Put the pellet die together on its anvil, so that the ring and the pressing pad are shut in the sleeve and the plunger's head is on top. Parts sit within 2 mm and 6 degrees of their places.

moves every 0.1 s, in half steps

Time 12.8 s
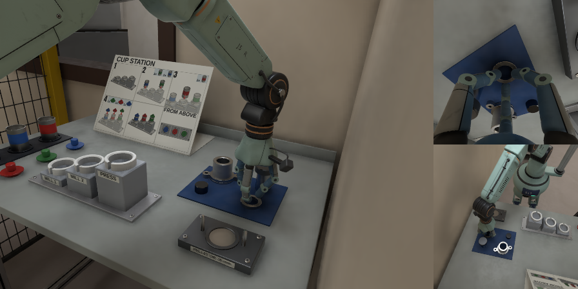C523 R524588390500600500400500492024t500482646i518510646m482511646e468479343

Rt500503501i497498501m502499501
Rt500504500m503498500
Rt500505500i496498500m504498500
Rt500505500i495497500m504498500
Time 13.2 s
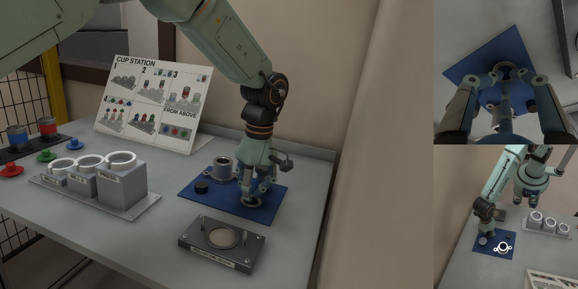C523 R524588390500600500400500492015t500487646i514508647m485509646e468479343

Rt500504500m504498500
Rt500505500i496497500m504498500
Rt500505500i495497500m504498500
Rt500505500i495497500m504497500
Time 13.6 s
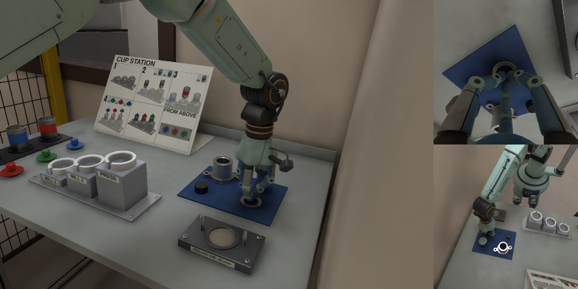C523 R524588390500600500400500492005t500492647i509505647m489507646e468479343

Rt500494500i505503500m497502500
R502496501t500478500i516509499m485508500
R502492501t500474500i524514499m477513500
R500492500t500479500
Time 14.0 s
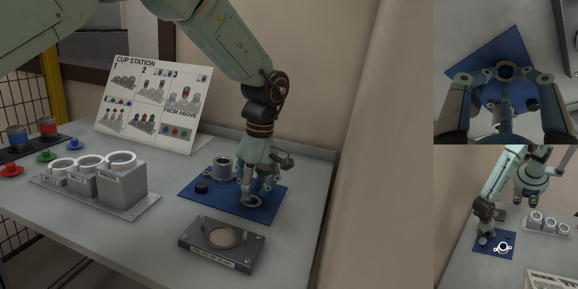C523 R524587390500600500400500492042t500471647i525514647m475514647e468479343

Rt500488500
R500500500
hold
Rt500499500
Rt500493502i506503502m494503502
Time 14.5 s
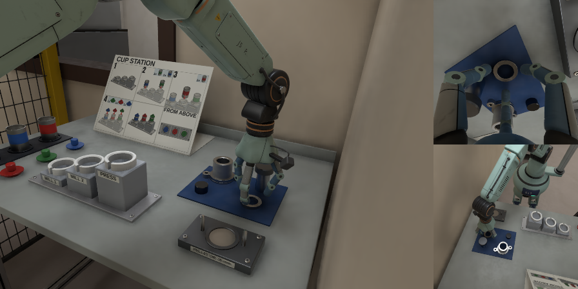C523 R524587390500600500400500492059t500463647i533519646m467519647e468479343

Rt500479504i518510504m482510504
Rt500464501i529517502m473516502
Rt500465498i528516499m471517499
Rt500478496i522513496m478513496
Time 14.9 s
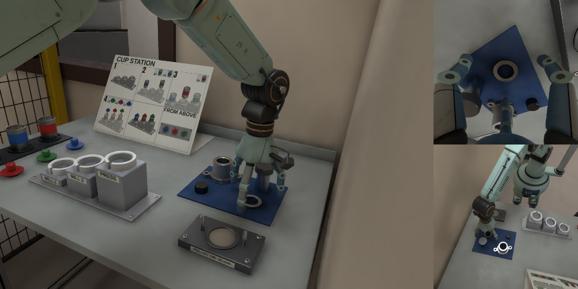C523 R524587390500600500400500492131t500424649i562536649m438536649e468479343

Rt500489497
hold
hold
Rt500501500i499500500m500500499
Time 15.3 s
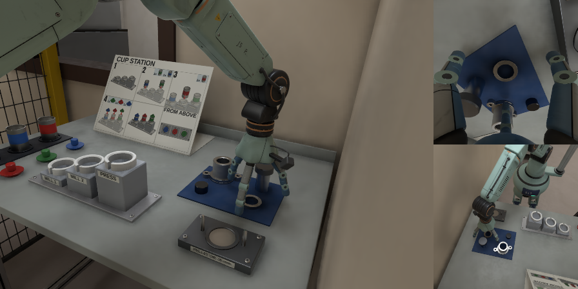C523 R524587390500600500400500492142t500418647i571541647m430540647e468479343

Rt500514500i490494500m510494500
Rt500513500i490494500
Rt500510500i491495500m510494500
Rt500506499i491495499m509495499
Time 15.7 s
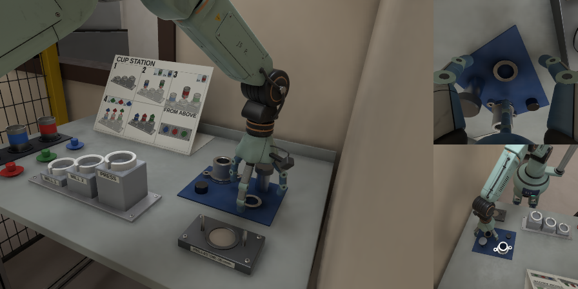C523 R524587390500600500400500492121t500432647i559535647m442534647e468479343

Rt500505500i491494500m510495500
Rt500505500i491494500m510494500
Rt500506500i490494500m511494500
Rt500508500i490495500m510494500
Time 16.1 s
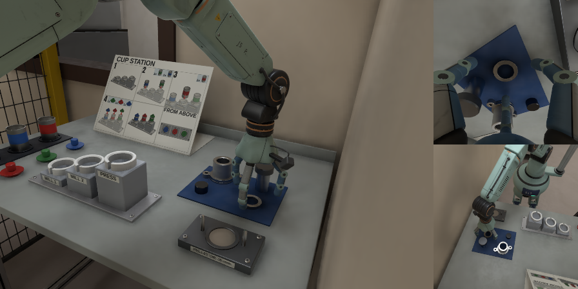C523 R524587390500600500400500492097t500439647i547527647m454527647e468479343

Rt500508500i490494500m510494499
Rt500508500i490494497m510494495
Rt500508500i490494493m509495493
Rt500509500i496498497
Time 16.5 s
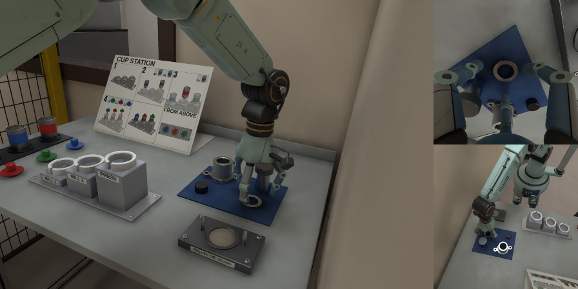C523 R524587390500600500400500492070t500449647i535520642m467519641e468479343

Rt500510497i496498495m502499496
Rt500512492
Rt500502500i496498498m503498499
Rt500503502i494496497m506496498
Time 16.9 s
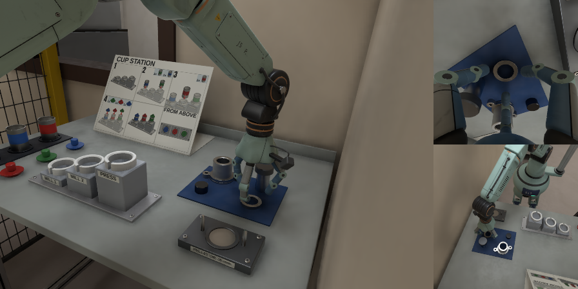C523 R524587390500600500400500492060t500459644i531518639m469518638e468479343

Rt500503497i501500500m500500501
Rt500506496i498499499m502499499
Rt500505496i497498499m503498499
Rt500499498i502501500m497502500
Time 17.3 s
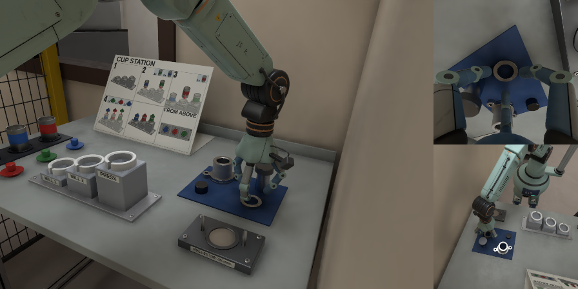C523 R524587390500600500400500492050t500465640i528516638m472516637e468479343

Rt500498498m496502501
Rt500498499
hold
hold
R500506500
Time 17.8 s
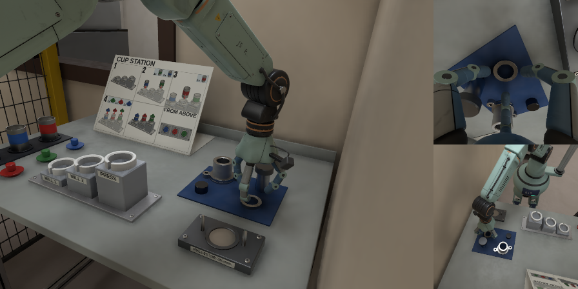C523 R524587390500600500400500492058t500463639i532518638m468518638e468479343

R500512500
R500516500
R500518500
R500520500
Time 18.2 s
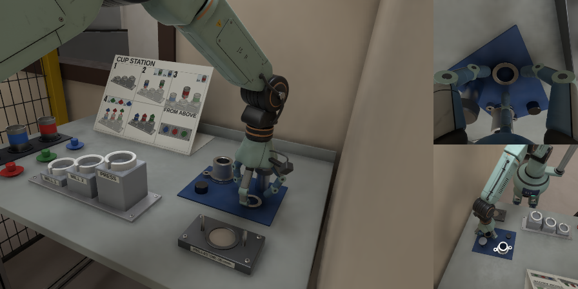C523 R524590390500600500400500492058t500463639i532518638m468518638e468480343

R501520503
R501518503
R500512500
R501506498
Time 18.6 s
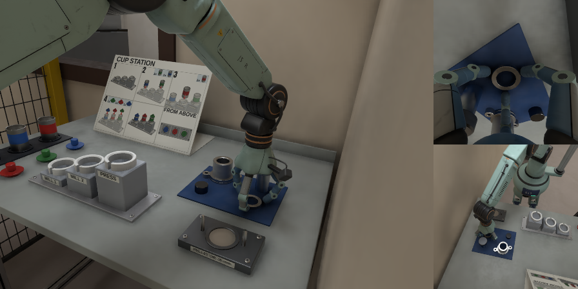C523 R524594390500600500400500492058t500463639i532518638m468518638e469483344

hold
R500500500t500498501
hold
Rt500499500
R500502500t500500499
hold
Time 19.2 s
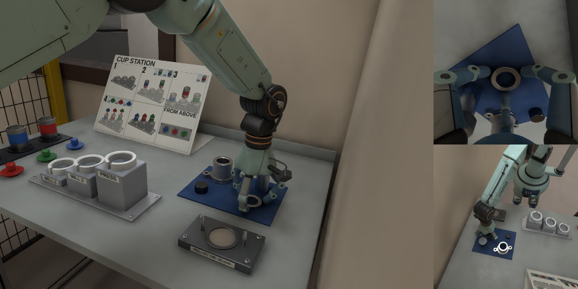C523 R524594390500600500400500492058t500463638i532518638m468518638e469483344

R500502500
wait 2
Rt500504497i496498494m504498494
Rt500505494
Ri496498495m504498495
Ri496498499m504498499
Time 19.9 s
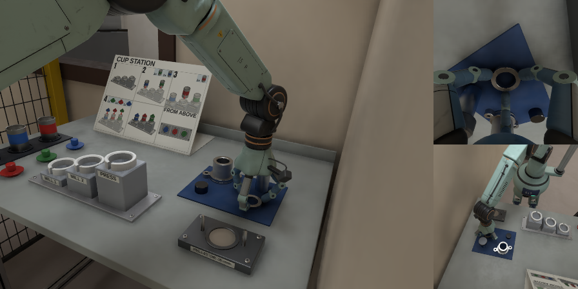C523 R524595390500600500400500492048t500468632i527516633m472516633e469483344

Rt500501500i496498500m504498500
Rt500502500i496498500m504497500
Rt500503500i501500500m505497500
Rt500503500m500500499
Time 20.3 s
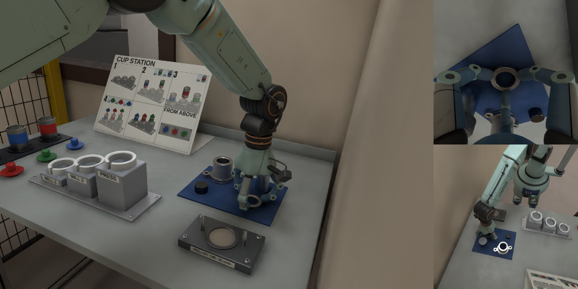C523 R524594390500600500400500492044t500469633i526515633m475514633e469483344

Rt500500501i497499499m502499499
Rt500502499i494497497m504497497
Ri493496497m506496497
hold
Ri494497498m506497498
Rt500503499
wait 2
R502498501
R502496501
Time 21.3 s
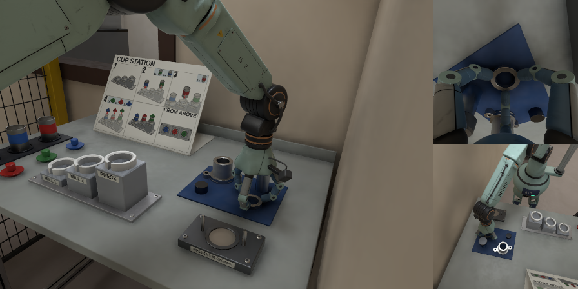C523 R525594390500600500400500492044t500469633i526515633m475514633e469483344

R500492500
hold
R500496500
hold
hold
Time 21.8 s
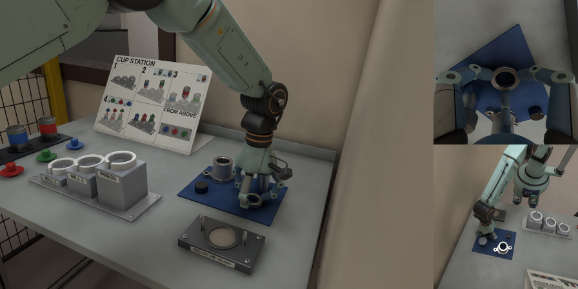C523 R525593390500600500400500492044t500469633i526515633m475514633e469482344

hold
R498494499
R499488497
R497482494
R494482490
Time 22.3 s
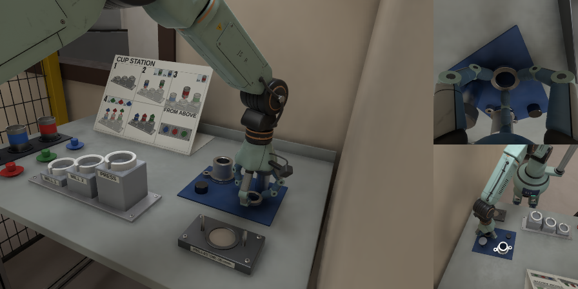C523 R524591390500600500400500492044t500469633i526515633m475514633e468480343

R489486486
R488488480
R486490475
R485492472
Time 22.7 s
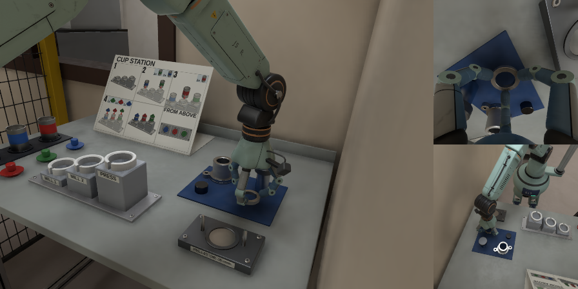C523 R522588386500600500400500492044t500469633i526515633m475514633e466475341

R483496471
R484498469
R484500467
R483500468
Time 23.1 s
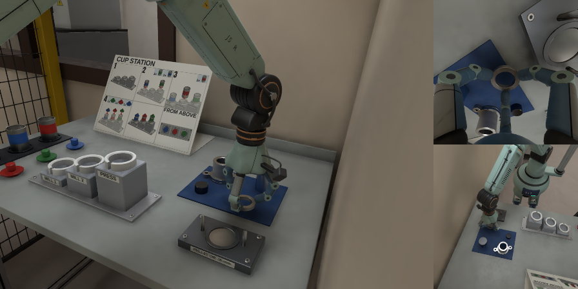C523 R519588380500600501400500492044t500469633i526515633m475514633e464470337

R481500467
R484500467
R482500466
R484500467t500504498m506499497
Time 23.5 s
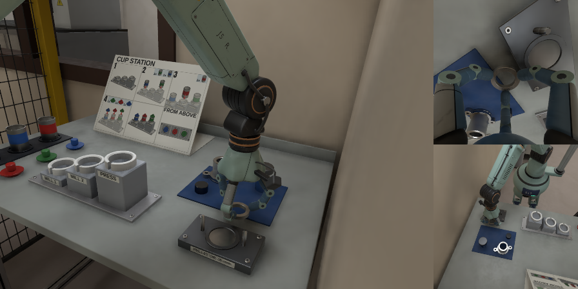C523 R514588371500600501400500492044t500469633i526515633m475514633e462466334

R484500467
R484500469
R483500468
R485500472
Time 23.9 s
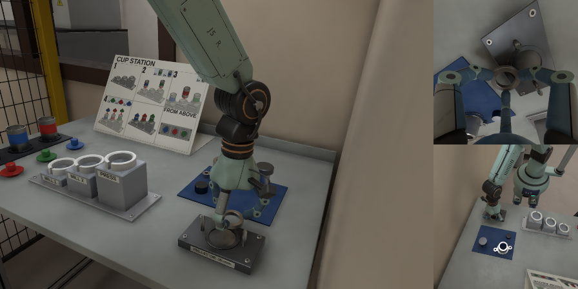C523 R511588365500600501400500492044t500469633i526515633m475514633e460463331

R487502473
R489502474
R487500477
R488500480
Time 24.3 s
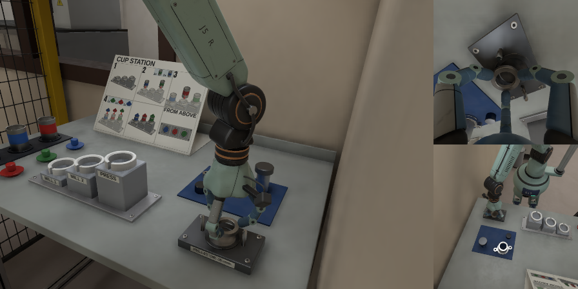C523 R508588359500600501400500492044t500469633i526515633m475514633e459460329

R491500482
R494500486
hold
hold
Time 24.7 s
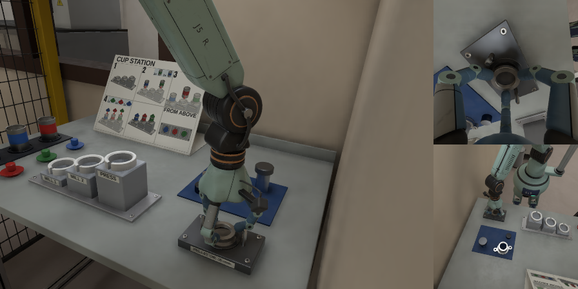C523 R506588356500600500400500492044t500469633i526515633m475514633e458459328

R500500500
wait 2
R501502498
R503506499
R503508499
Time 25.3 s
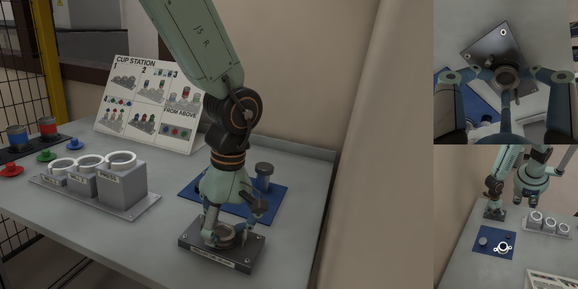C523 R506589356500600500400500492044t500469633i526515633m475514633e459459328

R500506500
R500506500
hold
R500504500
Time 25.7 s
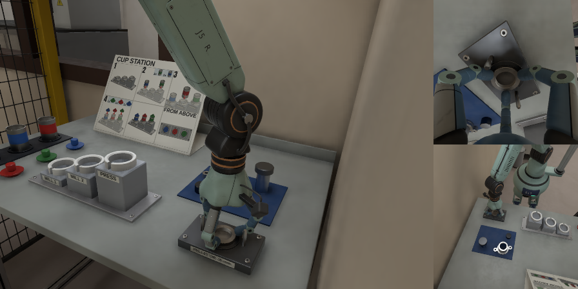C523 R506591355500600500400500492044t500469633i526515633m475514633e459460328

R500504500
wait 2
Rt500502499i497499499m503499499
Rt500500501i499500500m501500500
R500502500t500498503i502501500m498501500
Rt500498502
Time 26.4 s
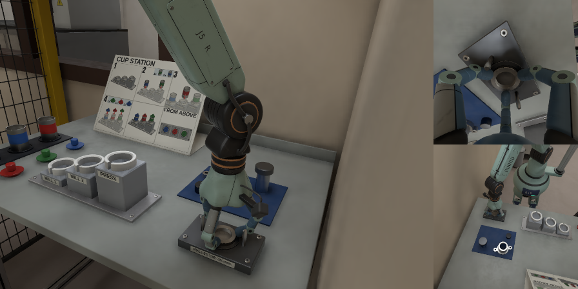C523 R507591355500600500400500492046t500468635i527515633m474515633e459460328

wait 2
Rt500498502i501501501m499501500
Rt500497502
R500498500
R500492500t500497500
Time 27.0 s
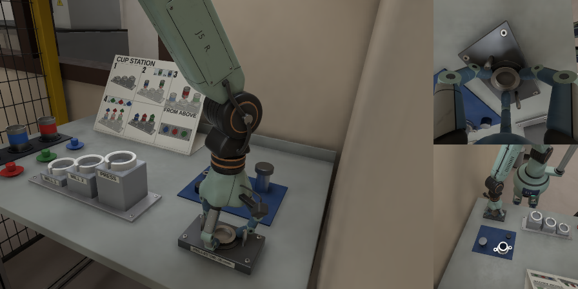C523 R506591356500600500400500492050t500466636i529516634m473516633e459460328

R500484500t500499499
R500474500t500503498i501500501m498501502
R499466502t500502499
R499462502
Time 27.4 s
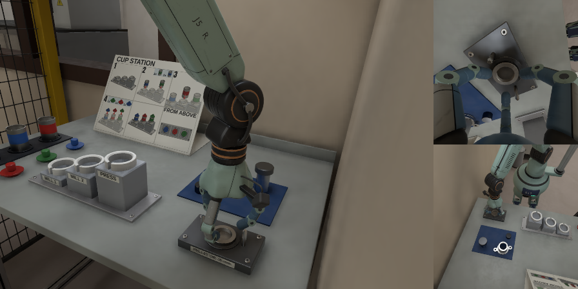C523 R506585356500600500400500492051t500466635i529516634m471517634e457457326

R498462504
R498464508
R498468512
R497478514
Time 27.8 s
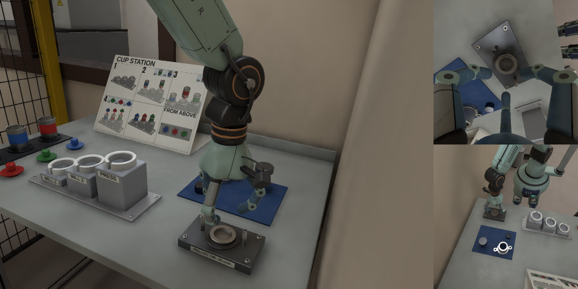C523 R506577357500600500400500492052t500466635i530516635m471517635e453454324

R495486513
R500492509
hold
R500500500
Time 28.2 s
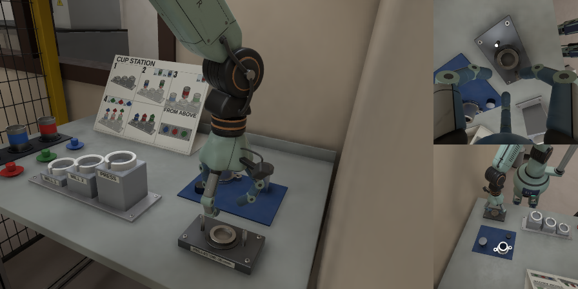C523 R506575359500600500400500492052t500466635i530516635m471517635e452454325

hold
Ri500501500
Rt500494505i505503505m495503505
Rt500484510i518511512m482510512
Rt500463512i529517512m471517512
